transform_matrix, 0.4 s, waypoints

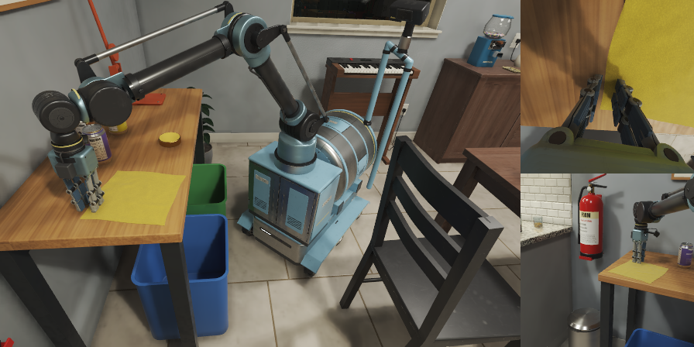R 1100 -128 837, 1 0 -100, -59 81 0, 26. Camera 1297 583 1373, -65 -49 -58, -63 78 5
matrix: -0.810 -0.586 0.007 1.100 -0.586 0.810 0.003 -0.128 -0.008 -0.002 -1.000 0.837; gripper: 0.026

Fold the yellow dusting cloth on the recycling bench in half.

matrix: -0.810 -0.586 0.013 1.099 -0.586 0.810 -0.003 -0.126 -0.008 -0.010 -1.000 0.833; gripper: 0.014
